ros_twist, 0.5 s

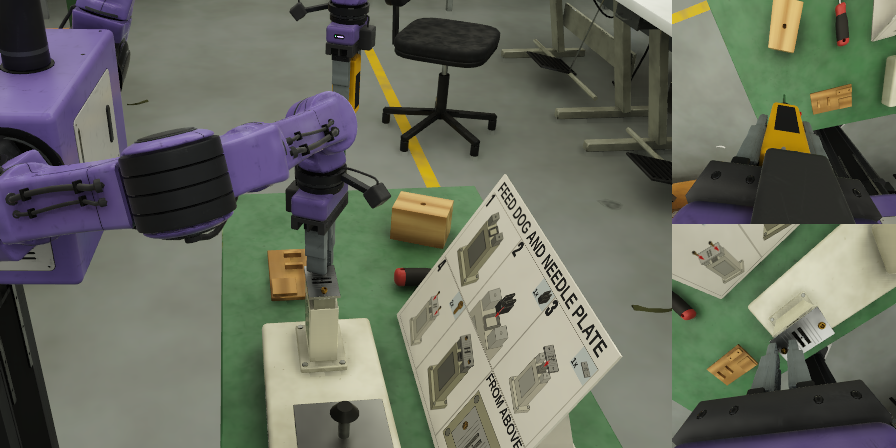R 443 -83 186, 1 -1 -100, -37 -93 0, 15. L 492 309 294, 0 1 -100, -35 -94 0, 46. Base. Camera 424 -1017 812, 4 85 -52, 100 -3 2

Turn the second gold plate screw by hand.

right_twist: {linear: {x: 0.001, y: -0.016, z: 0.075}, angular: {x: 0.02, y: 0.02, z: 0.00}}
right_gripper: {position: 0.015}
left_twist: {linear: {x: -0.002, y: -0.024, z: 0.017}, angular: {x: 0.00, y: 0.00, z: 0.00}}
left_gripper: {position: 0.037}
cmd_vel: {linear: {x: 0.000, y: 0.000}, angular: {z: 0.000}}
